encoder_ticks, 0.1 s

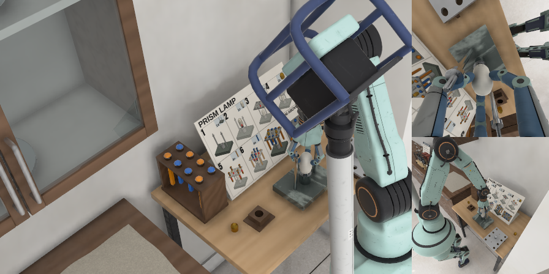R joints 14 17 129 4 26 -144, 342 -87 904, 0 0 -100, -60 80 0, 33, tips 0 -21 146, 23 13 146, -23 14 146. Torso joints 280. Base. Camera -539 819 2231, 61 -38 -70, -59 -80 -9
2204,2246,3520,2095,2342,409,33,0,-21,146,23,13,146,-23,14,146,280,0,0,2048

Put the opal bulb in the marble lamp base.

2204,2254,3520,2096,2335,408,19,0,-6,140,4,3,136,-4,3,136,280,0,0,2048
